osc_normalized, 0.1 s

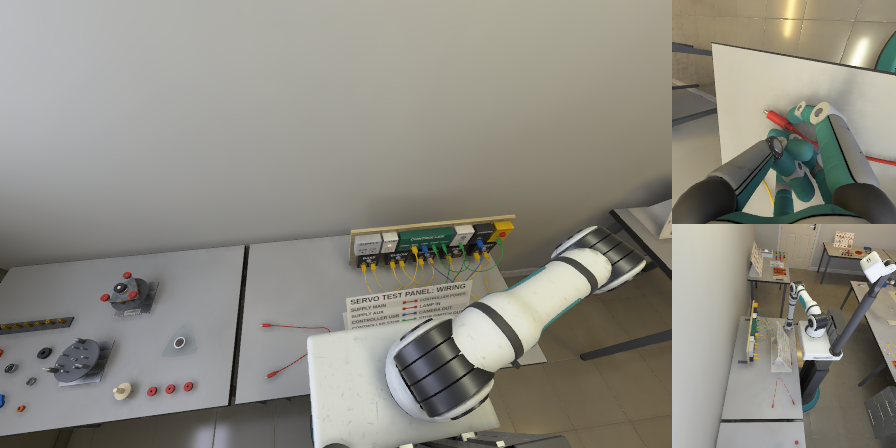R 159 -460 818, -10 -49 -87, 71 58 -40, 26, tips 0 32 87, 19 -7 146, -7 -8 126, -12 16 147, 18 4 103. Base. Camera 14 173 1875, 59 -9 -80, -14 -99 0

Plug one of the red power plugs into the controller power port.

[0.000, 0.000, 0.000, 0.000, 0.000, 0.000, 0.68, 0.000, 0.000, 0.000, 0.000, 0.000, 0.000, 0.000, 0.000, 0.000, 0.000, 0.000, 0.000, 0.000, 0.000, 0.000, 0.000, 0.000, 0.000]
